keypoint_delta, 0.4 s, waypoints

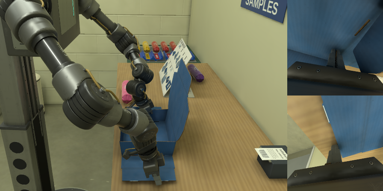R 73 737 816, 30 95 1, 2 -2 100, 0. L 54 740 1257, 37 92 12, -27 -2 96, 3. Base. Camera 757, 1 43 90, 100 -3 0

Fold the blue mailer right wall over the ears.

R502474490497498556495486564 L500511503502498502505498494 B500500500
